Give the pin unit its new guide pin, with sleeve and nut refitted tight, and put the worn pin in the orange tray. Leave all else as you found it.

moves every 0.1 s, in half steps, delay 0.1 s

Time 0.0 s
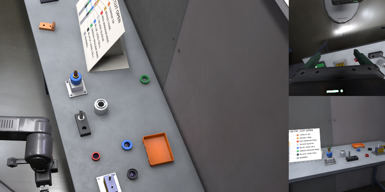C557 R463841378500600500482500598110e373764389

hold
R498500507500502500500
R499500517500508500500
R502500531500514500500
R502498544500518500500
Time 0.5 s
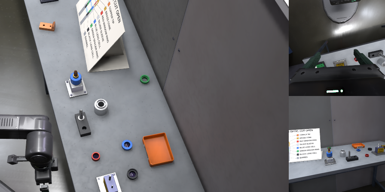C557 R463841381500600500486500599110e373764389

R503500557500524500500
R504502567500530500500
R508502574500532500500
R508500577501534499500
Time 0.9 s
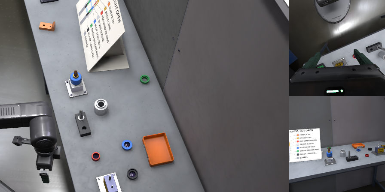C557 R465841394500600499506501600110e374764390

R508500577501534499500
R508502577503532500500
R508504580501532501500
R504504581500534500500
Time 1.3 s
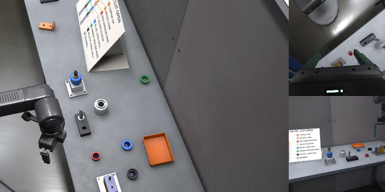C557 R467842411500600500531500595110e378764393

R502502579501534499500
R505502577501532499466
R507502575503532500500
R504500575501534501500
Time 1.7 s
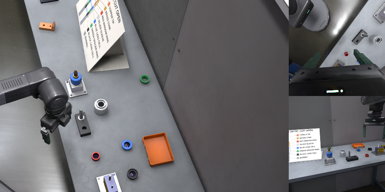C557 R468842428500600499554501584110e382765397

R503500574500534500500
R504502575501532499500
R505504574501532499500
R505502574501534499500
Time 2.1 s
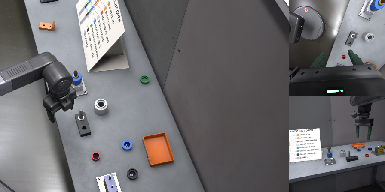C557 R470843445500600500573500568076e388766404

R505500577501534499500
R505500577501532501500
R507504578501532501500
R509506578501534499500
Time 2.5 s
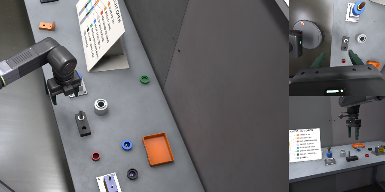C557 R471843462499600499588501547076e393769412

R509504578501534499500
R508500577500532500500
R505500577500532500500
R504500575501534499500
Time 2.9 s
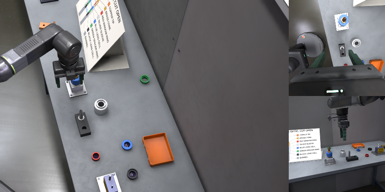C557 R474844480500600499597501524076e400774423

R504504572501534499500
R504510570503532500500
R504522567503532500500
R505536561500532500500
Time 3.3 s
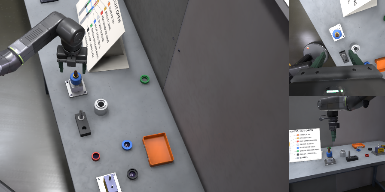C557 R475846496500600500600500498076e404781434

R505552547500534500500
R504564531501534499500
R501564516501530499500
R497556506501524499500
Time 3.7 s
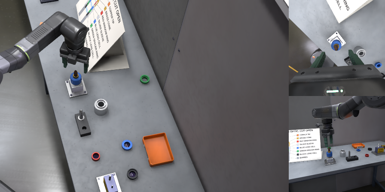C557 R476859506500600500596500473076e408788443

R499542501501516499500
R500528500
R501516499
R500506497500500500500
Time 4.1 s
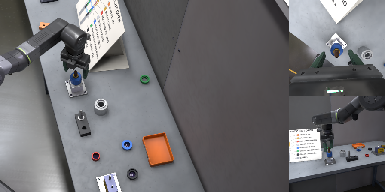C557 R476867507500600500593500464076e409790445

hold
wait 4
R497496497
hold
R497496497
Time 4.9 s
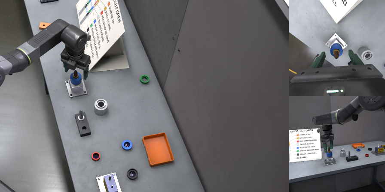C557 R476868507500600500593500464076e409790445

hold
hold
R497504497
R496510496
R496516496
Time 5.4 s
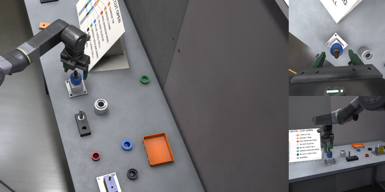C557 R476869506500600500593500464076e409790445

R499520496
R499522496
R497524497
R497524500
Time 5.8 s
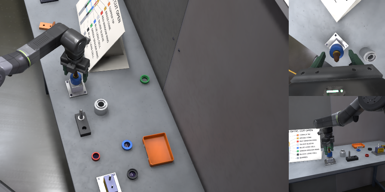C557 R476873506500600500593500464076e410790445

R496522501
R496518501
R497510500
R499504499
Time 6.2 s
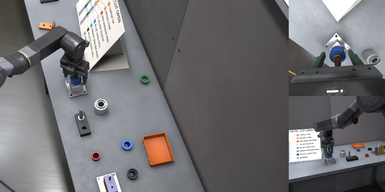C557 R475878506500600500593500464076e410791447

hold
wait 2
R499498499500500500460
R499498499500500500460
R499498499500500500460
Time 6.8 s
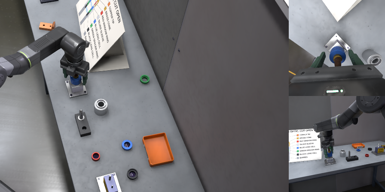C557 R475879507500600500593500464076e410791447

R499498499500500500460
R497498497500500500460
R496498498501500501490
R496498498501500501490
R496498498500500500490
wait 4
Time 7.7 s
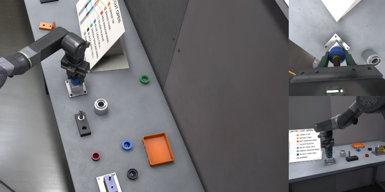C557 R476879506500600500593500463047e411792447

hold
R494498500500486500500
R494498500500468500500
R494498500500450500500
R496496498500434500500
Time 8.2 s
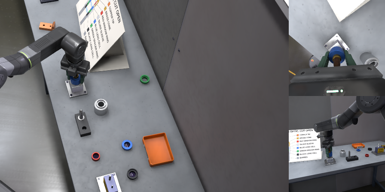C557 R476879506500600500597500478047e411792447

R496496498501416501500
R496496498501404501500
R496496498500398500500
R496496498500398500500
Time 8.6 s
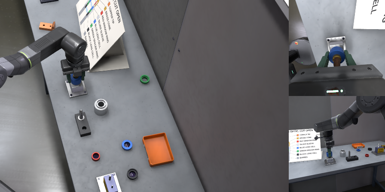C557 R476879506500600500587500549047e410791447

R496496498500398500500
R496496498500398500500
R497496497500398500500
R497496497500396500500
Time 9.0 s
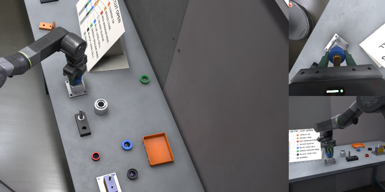C557 R476879506500600500538500592047e410791447

R497496497500396500500
R497496497499398501500
R497494497500398500500
R497494497500398500500
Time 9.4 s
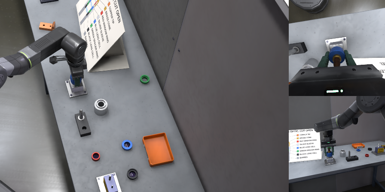C557 R476879506500600500463500593047e411791447

R497494497500398500500
R497494497500398500500
R497494497500400500500
R497494497500400500500
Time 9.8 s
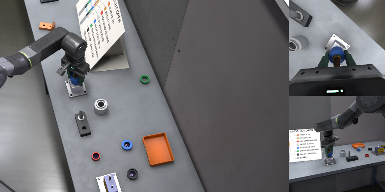C557 R476879506500600500405500532047e411791447

R497494497500398500500
R496494496500398500500
R497494494500398500500
R499494496500398500500
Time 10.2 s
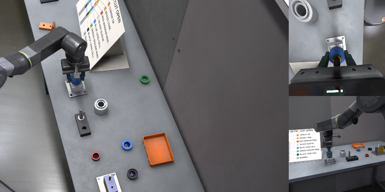C557 R476879506500600500406500466047e411791447

R499494496500400500500
R499494496500400500500
R499494496500398500500
R499494496500398500500
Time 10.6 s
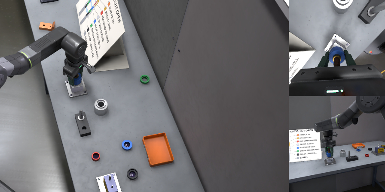C557 R476879506500600500456500410047e411791447

R499494496500398500500
R499494496500402500500
R499494496500414500500
R499494496500428500500
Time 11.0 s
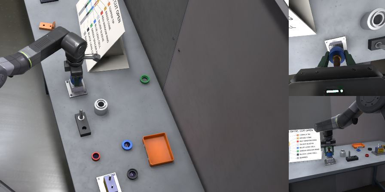C557 R476879506500600500529500404047e411791447

R499494496500446500500
R499494496500462500500
R499496496500478500500
hold
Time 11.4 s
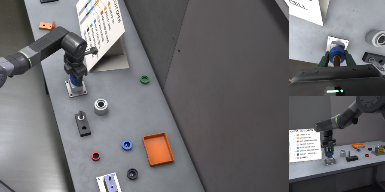C557 R476879506500600500562500421047e411791447

hold
R499494496
R499492496
R499490496
R499488496
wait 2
R499490496500502500517
R499492496
R499494496
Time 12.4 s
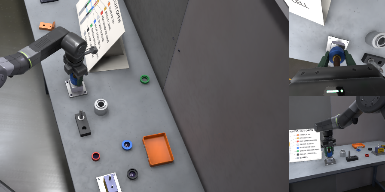C557 R476879506500600500563500422047e410791447

R499496496
hold
R500500497500504500500
R499498499500522500500
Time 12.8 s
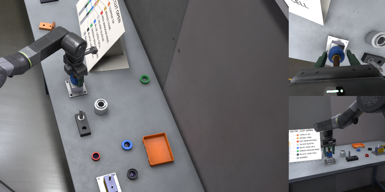C557 R476878506500600500562500422064e411791447

R499498499500548500500
R499498499500576500500
R497498497500598500500
R497498497500606500500
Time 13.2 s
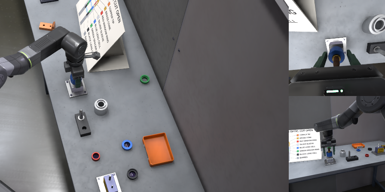C557 R476878506500600500513500401064e411791447

R499498499500608500500
R499498499500610500500
R499498499500610500500
R500498497500608500500
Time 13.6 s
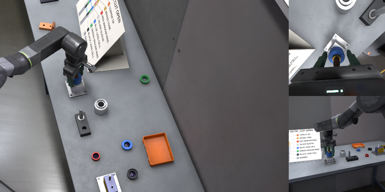C557 R476878506500600500444500417064e411791447

R500498497499608499500
R499498499499608499500
R499498499500608500500
R500498497501610499500
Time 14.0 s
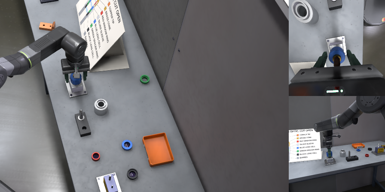C557 R476878506500600499401500485064e411792447

R500498497500610500500
R497496497500608500500
R497498497500608500500
R497498497500608500500
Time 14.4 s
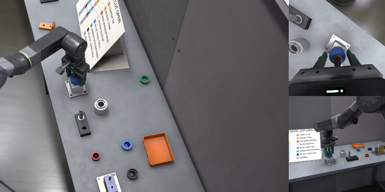C557 R476878506500600499422500563064e411792447

R499498499500610500500
R499498499501610499500
R499498499501608499500
R499496499500608500500
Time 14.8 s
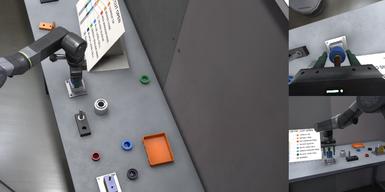C557 R476878506500600500494500600064e411791447

R499496499500608500500
R499498499500608500500
R499500499500610500500
R500500497501610499500
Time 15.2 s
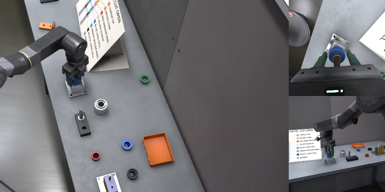C557 R476878506500600499569501572064e411792447

R500498497501608499500
R497496497500608500500
R497496497500606500500
R499498499500586500500
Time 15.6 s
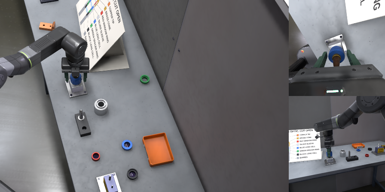C557 R476878506500600500600500498064e411792447

R499498499500560500500
R499500499500532500500
hold
R497498497501502499500
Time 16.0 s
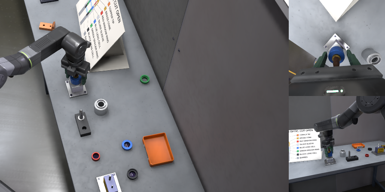C557 R476878506499600500592500460064e411792447

hold
hold
R500498500
R500498500500500500460
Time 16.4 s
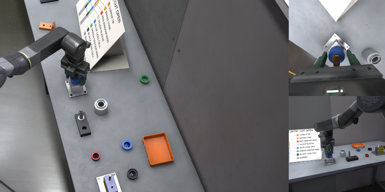C557 R476878506500600500592500460064e411791446

R500498500500500500460
R499498499500500500460
hold
R499498499500500500460
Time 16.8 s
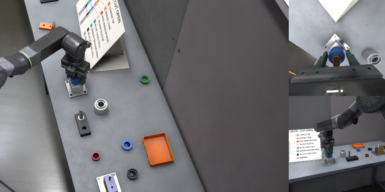C557 R476878506500600500592500460049e411792447

R500498497500500500490
R500498497500500500490
R500498497500500500490
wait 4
R500496497500484500500
R500496497500468500500
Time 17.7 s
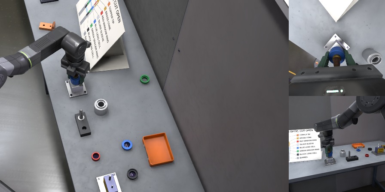C557 R476878506500600500592500461047e411792447

R500496497500452500500
R500496497500436500500
R500496497500418500500
R499494499500404500500
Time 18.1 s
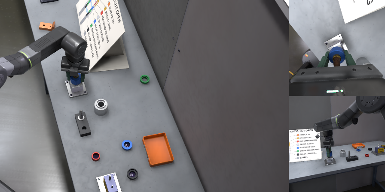C557 R476878506500600500600500502047e411792447

R499494499500398500500
R499494499500398500500
R500494497500398500500
R500494497500398500500
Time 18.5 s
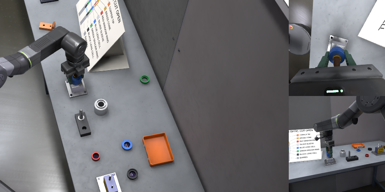C557 R476878506500600500564500577047e411792447

R500494497500398500500
R500494497500398500500
R500494497500398500500
R499494496500398500500
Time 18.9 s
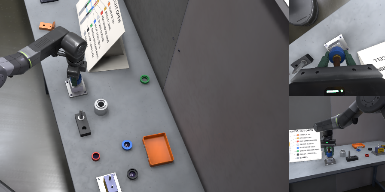C557 R476878506500600500502500600047e411791447

R499494496500400500500
R499494496500400500500
R499494496500398500500
R499492496500398500500
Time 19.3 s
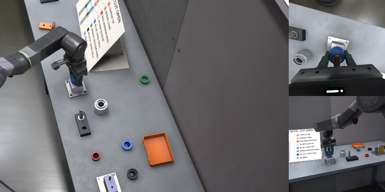C557 R476878506500600500432500573047e410791447

R499492496500398500500
R499492496500398500500
R497492497500398500500
R497492497500398500500
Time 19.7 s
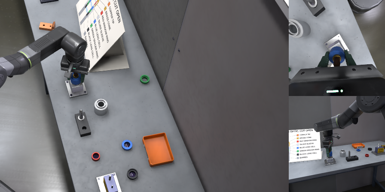C557 R476878506500600500400500505047e410791446

R497490497500398500500
R499490496500398500500
R499490496500398500500
R499490496500400500500
